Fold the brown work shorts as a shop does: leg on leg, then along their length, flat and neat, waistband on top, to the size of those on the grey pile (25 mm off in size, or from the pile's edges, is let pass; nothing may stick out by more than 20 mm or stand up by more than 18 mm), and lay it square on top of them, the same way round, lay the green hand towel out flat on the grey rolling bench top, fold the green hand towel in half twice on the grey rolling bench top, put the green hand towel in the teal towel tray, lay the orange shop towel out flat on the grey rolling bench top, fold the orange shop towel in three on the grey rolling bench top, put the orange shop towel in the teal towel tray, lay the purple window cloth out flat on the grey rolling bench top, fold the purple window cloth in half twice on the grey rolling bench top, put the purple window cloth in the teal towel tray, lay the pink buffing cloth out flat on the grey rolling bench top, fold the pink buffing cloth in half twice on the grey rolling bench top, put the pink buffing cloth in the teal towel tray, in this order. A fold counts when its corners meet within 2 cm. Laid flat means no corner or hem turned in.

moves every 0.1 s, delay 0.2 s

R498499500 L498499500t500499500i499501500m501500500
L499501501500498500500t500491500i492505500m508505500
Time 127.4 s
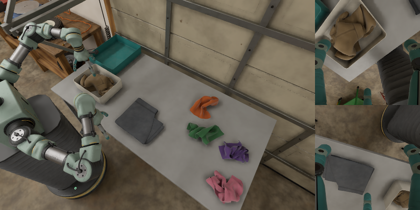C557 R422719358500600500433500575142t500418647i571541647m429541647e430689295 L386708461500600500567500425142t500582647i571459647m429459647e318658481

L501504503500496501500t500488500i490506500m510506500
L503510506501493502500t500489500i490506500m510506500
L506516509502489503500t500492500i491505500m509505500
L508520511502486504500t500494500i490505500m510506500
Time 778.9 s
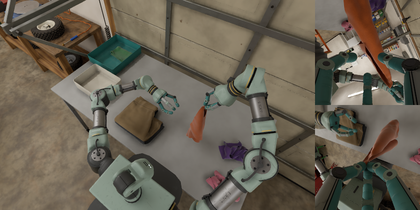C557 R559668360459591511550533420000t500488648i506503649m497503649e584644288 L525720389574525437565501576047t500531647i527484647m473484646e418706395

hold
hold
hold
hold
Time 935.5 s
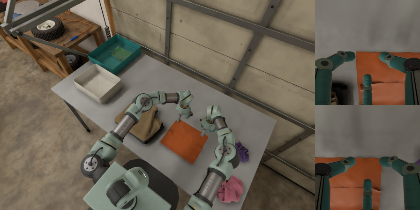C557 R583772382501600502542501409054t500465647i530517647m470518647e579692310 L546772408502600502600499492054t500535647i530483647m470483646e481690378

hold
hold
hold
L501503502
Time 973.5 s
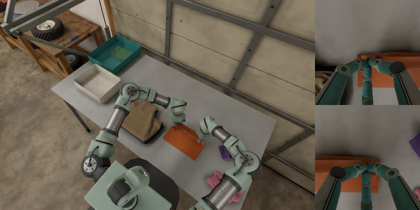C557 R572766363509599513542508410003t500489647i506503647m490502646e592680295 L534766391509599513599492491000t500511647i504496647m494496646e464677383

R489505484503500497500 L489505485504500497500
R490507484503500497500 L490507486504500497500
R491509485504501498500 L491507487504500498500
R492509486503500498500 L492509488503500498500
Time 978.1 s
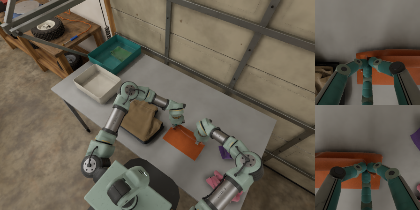C557 R571765363509599512542508410003t500489646i506503647m490502646e591679296 L534764390510599513599491490000t500511647i504496647m494496646e465675383

R513502517497500502500 L513503516497500502500
R513504517498500502500 L512506516497500502500
R513505516498500502500 L511506515497500502500
R511506514498500502500 L509507513498500502500
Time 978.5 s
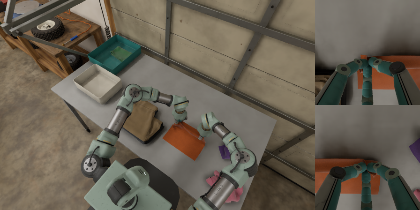C557 R575766370506600508542505410003t500489646i506503647m490502646e588682300 L539766397507599508599494491000t500511647i504496647m494496646e470680382

R508507511498500501500 L508507511498500502500
R506506508498500501500 L506507508
R504506505 L504505506
L502502503500500500500
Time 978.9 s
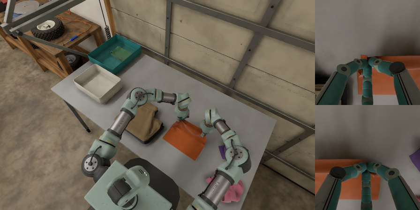C557 R579769375504600505542503409003t500489646i506503647m490502646e585687305 L542769402504600505600497491000t500511647i504496647m494496646e476685380

R500501500
hold
hold
hold
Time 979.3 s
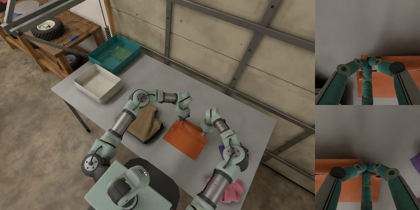C557 R580770376503600505542503409003t500489646i506503647m490502646e584688305 L543770403504600505600497491000t500511647i504496647m494496646e477686380

hold
R498498497 L498498497
R497497495 L496497495
R495496491501500499500 L494496493501500499500
R494496489 L493495491502500499500
R493496487502501498500 L491496489502500499500
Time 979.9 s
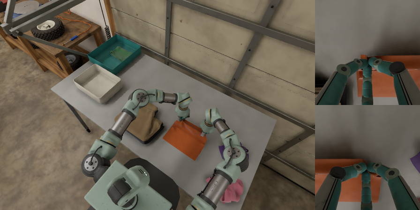C557 R579770374504600505542503409003t500489646i506503647m490502646e585687305 L542769402504600505599496491000t500511647i504496647m494496646e476685380

R493496486502501498500 L490496487502500498500
R492495486503501498500 L489496487502500498500
R491495487 L489496487503500498500e491490502
R490495488503500498500 L490496487503500498500
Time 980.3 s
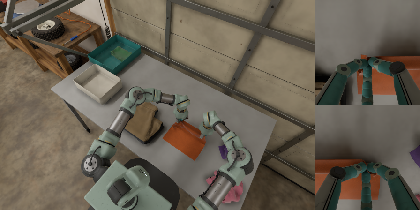C557 R577769370506600508542504409003t500489647i506503647m490502646e588684301 L539768398506599508599494490000t500511647i504496647m494496646e471682382

R491497487 L490497487503500498500
R491499486503500498500 L490499486503500498500
R491500486502500498500 L490500486
R491501487503500498500e502495496 L490501486502500498500
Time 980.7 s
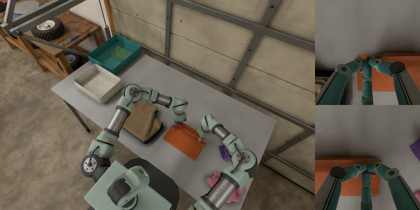C557 R574768366508599511542507409003t500489647i506503647m490502646e590682298 L536768393509599512599492490000t500511647i504496647m494496646e467678383

R492503487503500498500 L490502487502500498500
R491504487503500498500 L491504488503500498500
R491504487503500498500 L492504488504500498500
R491505487503500497500 L492505488504500498500
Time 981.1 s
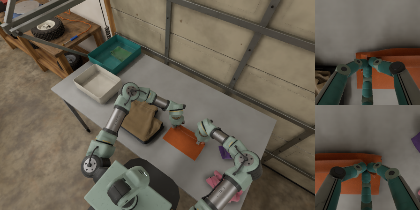C557 R571769361511598515542509410003t500489647i506503647m490502646e591680295 L533769389511598515599490490000t500511647i504496647m494496646e465676383

R492507487504500497500 L491506488504500497500
R492509488504500497500 L491508488504500497500
R493509490504500497500 L493510489504500497500
R493509491504500497500 L494510490504500497500e499512503
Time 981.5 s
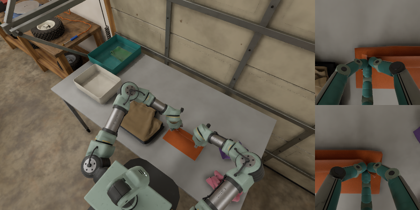C557 R568772357514597519542512410003t500489647i506503647m490502646e593679294 L530771385515597520599487489000t500511647i504496647m494496646e463676383

R494509493504500497500 L495509492504500497500
R495508494503500498500 L496507494
R496505496 L497504496502500498500
R498502497501500499500
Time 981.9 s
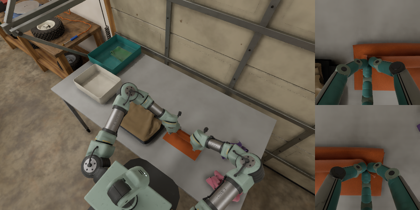C557 R566776355517596524543515411003t500489646i506503647m490502646e593681294 L529775382518595525598485489000t500511647i504496647m494496646e462679384

hold
L499499499
hold
hold
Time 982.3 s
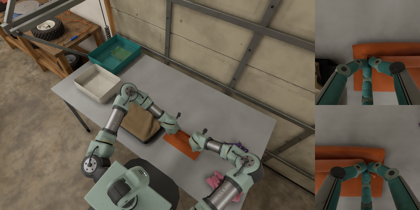C557 R566776355518595525543515411003t500489646i506503647m490502645e593682294 L529776382519595525598484489000t500511647i504496647m494496646e462679385

R499499498 L499500498
R498498497 L498500497
R497499496 L497500496
R497499496501500500500 L496500496
R496500495 L495500495501500500500
R496500494 L495501495
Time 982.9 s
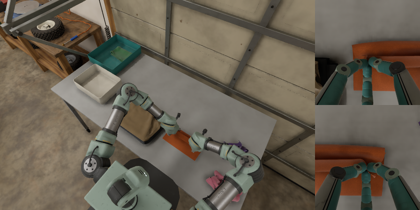C557 R565776354518595525543515411003t500489646i506503647m490502645e593682294 L528776381519595525598484489000t500511647i504496647m494496646e462680385

R495500494501500499500 L495501494
R495500494 L496501495
R496499495 L496500496
R497499496
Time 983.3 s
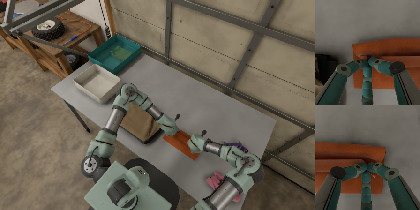C557 R564777352519595526543516411003t500489646i506503647m490502645e593682294 L526777379519595526598484488000t500511647i504496647m494496646e462680385

L498499498
hold
hold
hold
Rt500505497i490495494m507499497 Lt500494496i493506494m506504496
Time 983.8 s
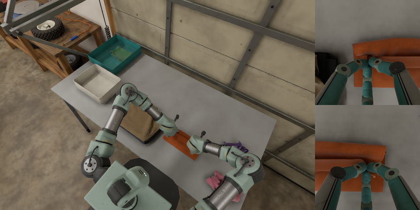C557 R563777351519595526543516411003t500489647i507503648m490502646e593682294 L526777379519595526598484489000t500511647i504496647m494496646e462680385

R500499500499500501500t500494499i503502498m497505500 L500499499500500501500t500505499i506499499m495497500
Rt500482500i517510499m485512501 L500499499499500502500t500517500i520491500m482490501
R500499500498499502500t500479500i521513499m481514501 L501498499498500502500t500521500i524488500m478487501
R500499500497499502500t500483501i519512500 L501497499497499502500i520489500m482489501
R499498500496500503500t500492500i511507500 L501497499496499502500i511493500
R499498500497500503500 L501497499496500503500i505497500
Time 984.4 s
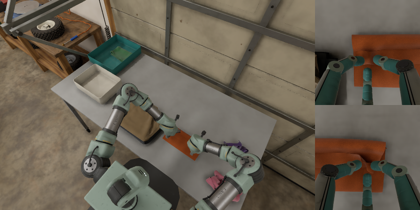C557 R563777351517595525543515411030t500474646i518510646m480511646e593682294 L526777379517595525598486489029t500525647i518490647m481489646e462680385

R499497499497500503500 L500497499496500503500
R500497499497500502500 L500497499497500503500
R499496499496500502500 L499497499497500502500
R499496499496500502500 L499496499497500502500
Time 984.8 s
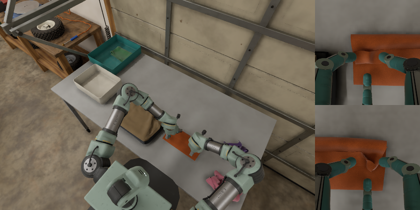C557 R563777351514597521543513411051t500467646i529517646m471517646e593682294 L526777379514597520599488490050t500533646i528483646m472483646e463680384

R499496500497500502500 L498496499497500502500
R499496499498500502500 L499497499498500502500
L499498500
R499498498499500501500 L500498500499500501500
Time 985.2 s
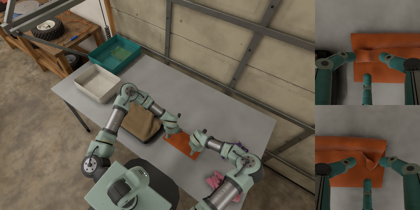C557 R563776351511598516543510410051t500467646i529517646m471517646e593682294 L526776379511598516599491491050t500533646i529483646m472483646e463679384

hold
hold
hold
R500496499 L499497498
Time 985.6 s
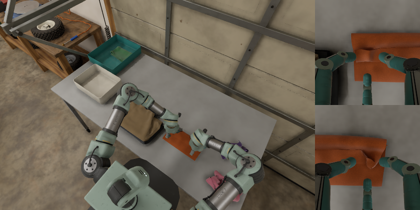C557 R563776351510598515543509410051t500467646i529517646m471517646e593682294 L526776379509598515599492490050t500533646i529483646m472483646e463679384

R499494499499500500500 L498495498499500500500
R499490499499500501500 L499491498
R497487499498500501500 L499488499498500501500
R498484499498500502500e498490500 L499485499498501501500
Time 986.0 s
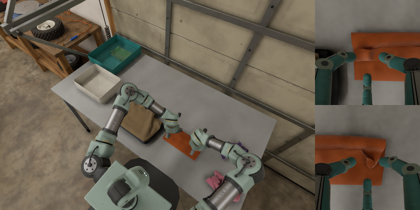C557 R563774351509599514543508410051t500467646i529517646m471517646e593681294 L526774379509599514599492491050t500533646i529483646m472483646e462679384

R498482498498500502500 L498483499497500501500
R499482498498500502500 L499483499498500501500
R499483498498500501500 L499484499498500501500
R500484499498500501500 L500484498498500502500
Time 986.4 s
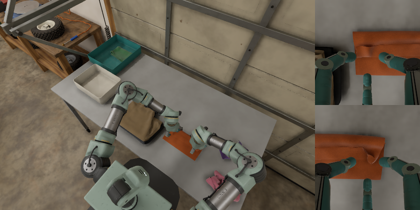C557 R562769351507599511542507410051t500467646i529517646m471517646e593676293 L526769378508599511599493490050t500533646i529483646m472483646e461675384

R500485498 L500484498
R500488498499500501500 L500487498499500501500
R500490499 L499491498
L498495498
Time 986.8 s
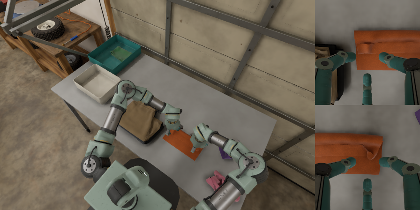C557 R562764350506599509542506410051t500467646i529517646m471517646e593673292 L526764378506599509599494491050t500533646i529483646m472483646e460672383

R500496499
hold
hold
R499499499
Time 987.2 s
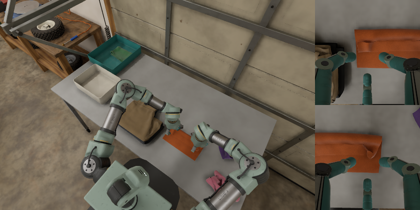C557 R563762351506599509542506410051t500467646i529517646m471517646e593673291 L526763378506599509599495491050t500533646i529483646m472483646e460672383

R499499499499500500500t500504500i497498500m503498500 Lt500496500i497502500m503502500
R500500501498500501500i496498500m504498500 L500499500499500501500i496502500
R500501502497500502500t500504500i496498500m504498500 L501500501497500502500t500496500i496502500m504503500
R501503504496500503500t500504500i496498500m504498500 L502502503496500503500t500496500i496502500m504502500
R502504506495500503500t500504500i496498500m504498500 L503504504495500504500t500496500i496502500m504502500
R502506507493500504500t500504500i497497500m504498500 L503505505494500505500t500496500i496502500m504502500
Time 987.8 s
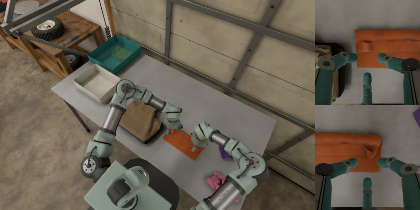C557 R563763351504600506542504409043t500471646i525515646m475515646e592674292 L526763378505600506599496491042t500529646i525485646m475485646e461673383

R502507507492501505500t500501499i498498499m502499499 L504505505492500506500t500497499i496502499m504503499
R502509507492501505500t500505499i494496498m506496498 L504506505492500506500t500499500i499501500m501501500
R502510507492500505500t500501500i499499500m502499500 L504508504492500506500t500498499i497502499m503502499
R503511506493500505500t500504500i496498499m505497499 L504509504493500505500t500500501i500500501m500500501
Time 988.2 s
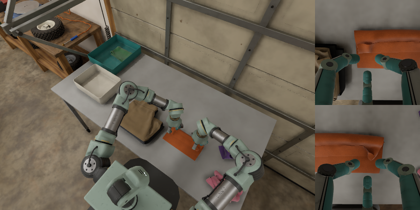C557 R563765354499600497542498409034t500475646i522512646m478513646e590678297 L527766380498600498600502491033t500524646i521488646m479488646e465677383

R502511505493500505500t500498501i502502501m498501501 L504510504493500505500t500498500i497502499m503502499
R502511505494500505500t500499501i501501501 L504509504494500504500t500495498i493504497m507504497
R501510504495500504500 L503509502495500504500t500501500i501500500m499499500
R500508503496500503500 L502507501496500503500t500502501
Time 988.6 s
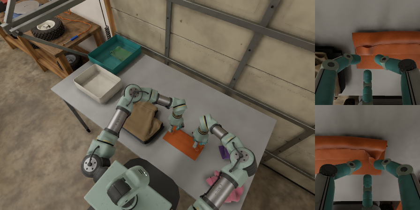C557 R564770356492599488542492410029t500477646i520511645m481511646e587684301 L529769382491599488599507490029t500523646i519489646m481489646e470682382

R500505501497500502500 L501506501497500502500m495497502
hold
hold
hold
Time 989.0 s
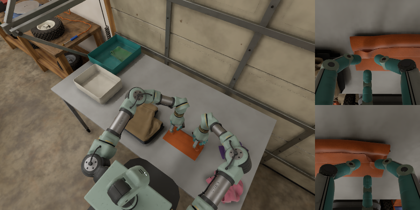C557 R565773357488598483542489410032t500476647i521512646m479512646e585687304 L530772383488598483599510490031t500524647i520489646m480488646e473685382

R499501499 L500500499
R499503499 L500502499
R499505499 L500505498
R499506499 L499506498
R499507499 L499507498
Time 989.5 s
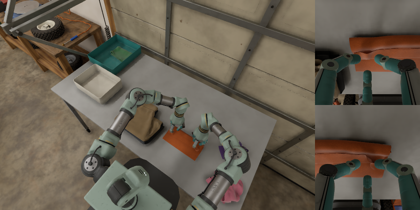C557 R564774357488598482542489410032t500476647i521512646m479512646e585688304 L530773383488598483599510490032t500524647i520488646m479488646e473686382

R500508499 L500508499
R500508499 L500508499
R499507498 L499508499
R499506498 L499506498
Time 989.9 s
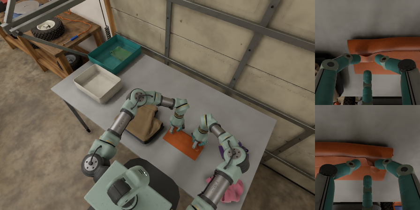C557 R565777358488598482542489410032t500476647i521512646m479512646e585690305 L530776382488598483599510490032t500524647i520488646m479488646e474689382

R499504498 L499504498
R499502498
L499500499
hold
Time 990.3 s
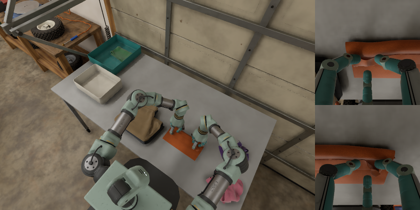C557 R565779357488598482542489410032t500476647i521512646m479512646e585692305 L530779382488598483599510490032t500524647i520488646m479488646e474690382

hold
hold
Rt500505500i496498500m504498500 Lt500495500i497502500m504502500
hold
Rt500506500i496498500 Lt500495500i497502500m504502500
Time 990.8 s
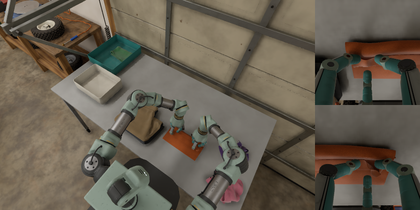C557 R564780357488598482542489410032t500476647i521512646m479512646e585692305 L530779382488598483599510490032t500524647i520488646m479488646e474690382

Rt500506500i496497500m504498500 Lt500495500i496502500m504503500
Rt500505500i496497500m504498500 Lt500495500
Rt500505500i496497500m504498500 Lt500495500i496502500m504503500
Rt500505500i496498500m504498500 Lt500495500i496502500m504502500
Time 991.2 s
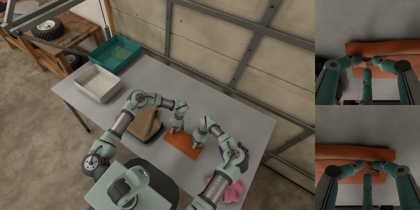C557 R564780357488598482542489410018t500485647i515509647m485509646e585692305 L530779382488598483599510490019t500516647i516491646m485491646e474690382

Rt500505500i496498500m504498500 Lt500495500m504502500
Rt500506500i496498500m504497500 Lt500495500i496502500m504502500
Rt500506500i496497500m504497500 Lt500495500i496502500m504502500
Rt500506500i495497500m504497500 Lt500495500i496502500m504503500
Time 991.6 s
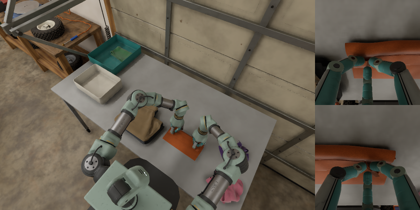C557 R564780357488598482542489410009t500490647i512507647m488507646e585692305 L530779382488598483599510490010t500511647i513493646m488493647e474690382

Rt500506500i495497500m504498500 Lt500495500i496502500m504503500
Rt500507499i494496499m505497500 Lt500495500i496503500m505503500
Ri493495498m505497499 Lt500494500i496503500m505503500
Rt500504498i497497498m506496499 Lt500494499i495503500m506504499
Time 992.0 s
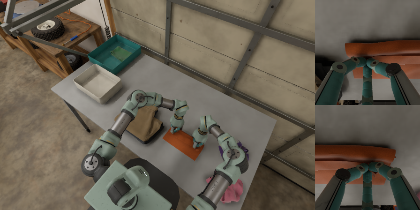C557 R564780357488598482542489410002t500494649i509506648m491505647e585692305 L530779382488598483599510490001t500506647i509494647m492495647e474690382

Rt500506497i495496497m504498498 Li494503499m507505498
Rt500510495i490494494m508495495 Li494504499
Rt500513493i485491491m512493492 Lt500494497i495503497
Rt500514493m513493492 Lt500490495i491506494m511507493
Ri485490491 Lt500487493i487508491m515509490
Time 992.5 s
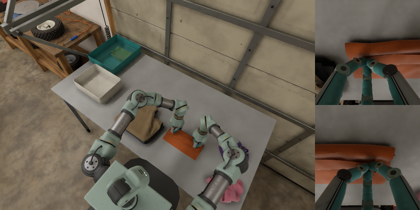C557 R564780357488598482542489410000t500495649i509506649m493503647e585692305 L530779382488598483599510490000t500505649i506496648m493495649e474690382

Rm512494493
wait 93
R499497498 L499497498
R498495498 L498495497
R498492497 L498493497
R497491496 L497492497
R498489495 L497490497
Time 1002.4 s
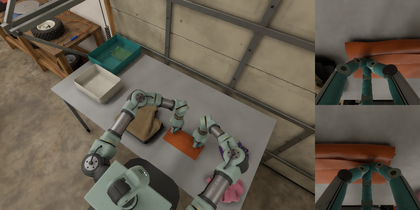C557 R564779357488598482542489410000t500495649i509507649m493502647e585691304 L530778382488598483599510490000t500504648i506496648m494495649e473689382

R497489495501500500500 L497489496501500501500
R498488495502500500500 L497488496502500500500
R497488494503500499500 L497489494503500499500t500499498i498502499m503503498
R499488493504500498500 L496489495504500497500t500500498
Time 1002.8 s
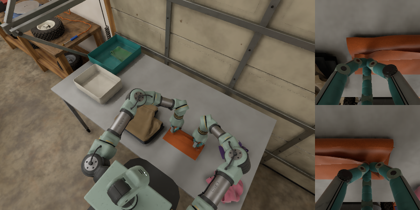C557 R564775356488598483542490410000t500495649i509507649m493502647e587688303 L529775381488598484599511490000t500504648i506496648m494495649e473686382

R499487493504500497500 L497490495504500497500
R500488493504500497500 L497490497504500497500t500497498i496502498m505503497
R500490494503500497500 L498491497503500497500t500494497i492504496m508505495
R501493495503500497500 L498493497503500497500t500493497m509505495
